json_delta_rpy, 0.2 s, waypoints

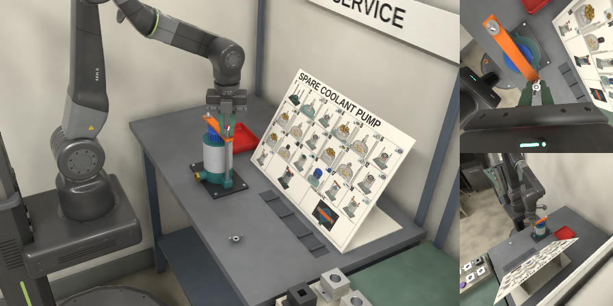R 463 -60 209, 0 0 -100, 87 -49 0, 16. Base. Camera -43 -1059 873, 38 74 -55, 89 -46 0

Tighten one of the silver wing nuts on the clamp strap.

{"arm": {"position": {"x": -0.4, "y": -0.3, "z": 0.4}, "rotation": {"roll": 0.0, "pitch": 0.0, "yaw": -25.2}, "grip": 0.00}, "base": {"forward": -0.1, "left": -0.1, "turn_left": 0.0}}
